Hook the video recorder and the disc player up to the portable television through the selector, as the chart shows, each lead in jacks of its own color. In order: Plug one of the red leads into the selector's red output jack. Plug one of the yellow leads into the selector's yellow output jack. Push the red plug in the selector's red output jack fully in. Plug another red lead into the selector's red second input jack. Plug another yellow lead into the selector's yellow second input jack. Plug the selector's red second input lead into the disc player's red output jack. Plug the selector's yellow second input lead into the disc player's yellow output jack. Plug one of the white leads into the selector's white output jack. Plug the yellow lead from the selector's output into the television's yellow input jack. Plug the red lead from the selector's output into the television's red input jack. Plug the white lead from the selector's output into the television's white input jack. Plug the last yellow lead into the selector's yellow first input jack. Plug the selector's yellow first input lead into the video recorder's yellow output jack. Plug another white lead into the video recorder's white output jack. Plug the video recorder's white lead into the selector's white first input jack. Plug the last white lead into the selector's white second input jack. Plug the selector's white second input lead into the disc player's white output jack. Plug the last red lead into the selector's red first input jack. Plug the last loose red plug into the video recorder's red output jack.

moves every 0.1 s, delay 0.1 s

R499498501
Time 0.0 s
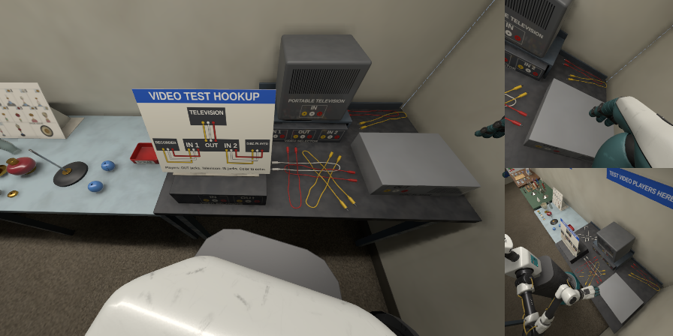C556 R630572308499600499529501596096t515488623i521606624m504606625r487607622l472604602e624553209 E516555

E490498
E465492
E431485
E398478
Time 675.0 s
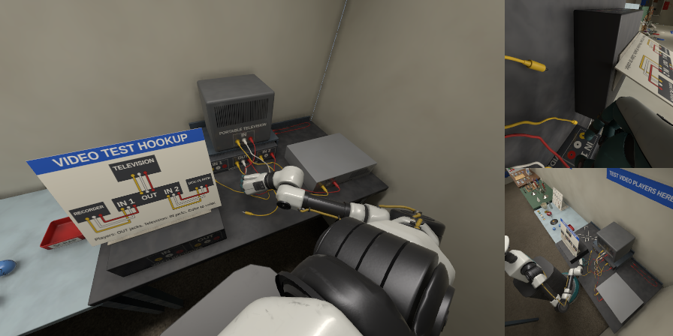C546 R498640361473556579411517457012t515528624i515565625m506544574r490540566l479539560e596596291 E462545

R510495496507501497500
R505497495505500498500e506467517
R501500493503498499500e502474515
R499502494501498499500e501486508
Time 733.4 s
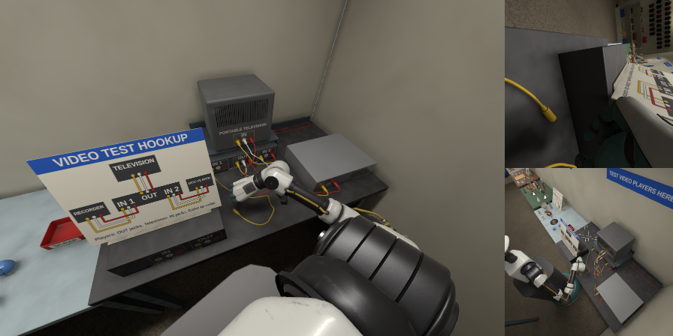C546 R486649350461579548423501436010t515529624i515565625m507543574r490540566l478539560e581611293 E462545

hold
hold
hold
hold
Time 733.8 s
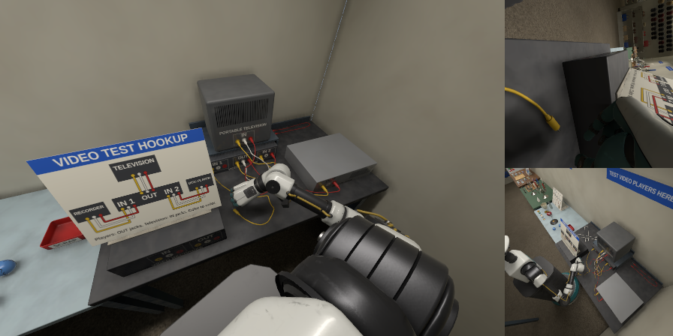C546 R486650348461579547424501435010t515529624i515565625m507543574r490540566l478539560e582611292 E462545

hold
R499499500
R499499502 B499502500
R500499503 B498503500
R500499503 B497503501
R500498504 B496504501
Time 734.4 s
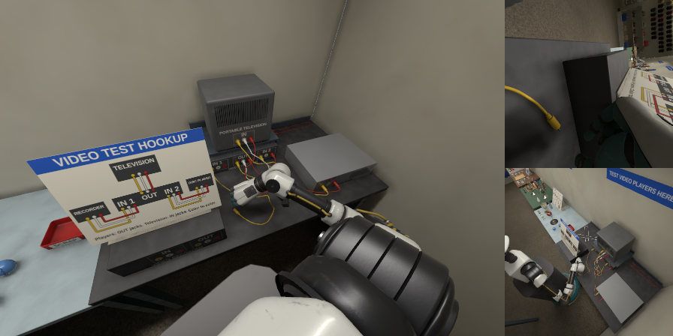C546 R486650348461579547424501435010t515529624i515565625m507543574r490540566l478539560e582611292 E462545

R501499506 B495505501
R501499507 B495506500
R502499508500501500500 B495506501
R502498509 B494507501
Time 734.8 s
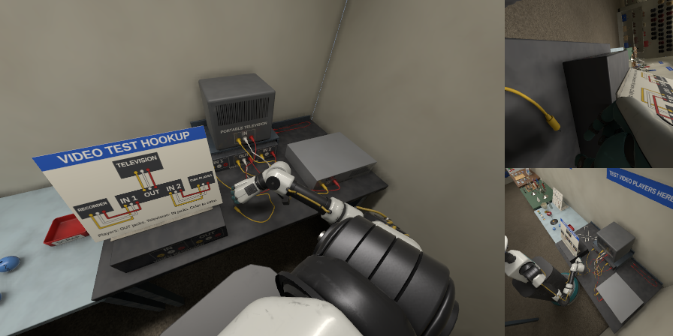C546 R487650351461579547424501435010t515529624i515565625m507543574r490540566l478539560e582610294 E462545

R502499510 B493508501
R502499511 B492509501
R502498512 B492509501
R503498513 B491510502
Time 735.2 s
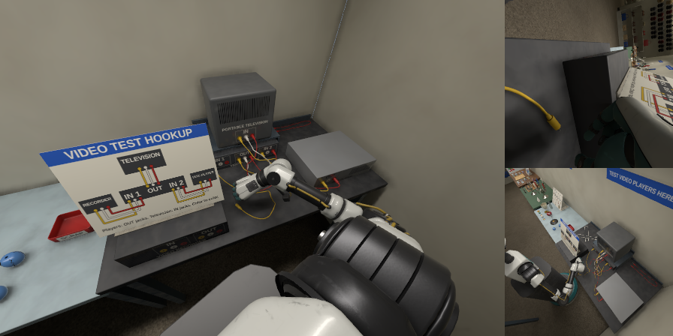C546 R488650355462579547423501436010t515529624i515565625m507543574r490540566l478539560e582609296 E462545

R504499514 B491510502
R504499514 B490511502
R503498514 B490511501
R503498516501501500500 B490512501
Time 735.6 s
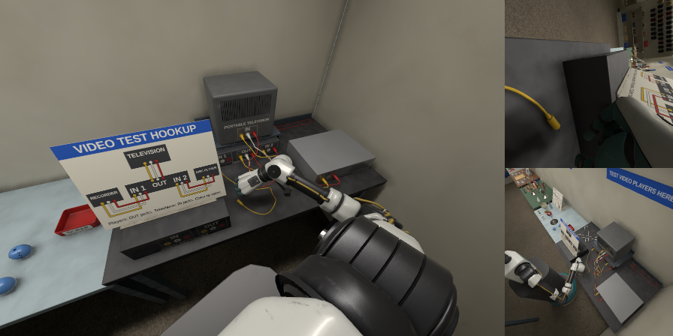C546 R490650361462580547423501436010t515529624i515565625m507543574r490540566l478539560e581608299 E462545

R504499516 B490512502
R504499517 B489513502
R505499517 B488513502
R504498516 B488513501
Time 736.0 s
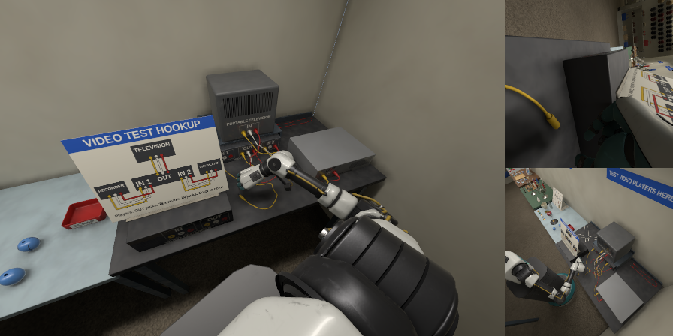C546 R492650367462579548423501436010t515529624i515565625m507543574r490540566l478539560e579607302 E462545

R505498517500501500500 B488514502
R505498518 B488514502
R505499518 B488514502
R505499518 B488514502
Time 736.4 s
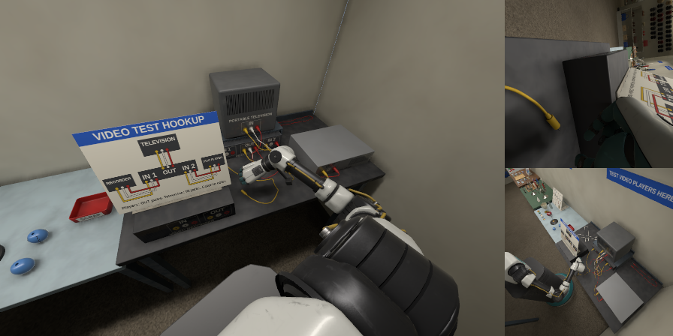C546 R494650375462579548422501437010t515529624i515565625m507543574r490540566l478539560e576607305 E462545

R505499518 B488514502
R504498517 B488513502
R505498517 B488513502
R505498517500501500500 B489514502
